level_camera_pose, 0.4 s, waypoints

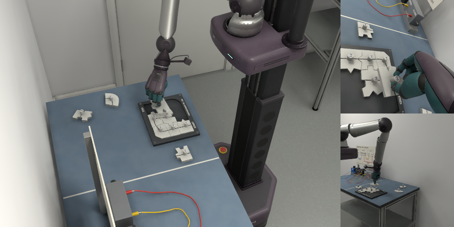R -36 1273 1236, 0 100 0, -32 0 -95, 1, tips 13 37 124, 18 62 124, 6 43 74, -10 40 66, -21 39 59. Camera 1378, 0 74 68, 100 0 0
R491818559500600500468500405001t500500500i500500500m500500500r500500500l500500500

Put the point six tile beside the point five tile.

R511828561501600500461500408000t501505498i500496499m500500499
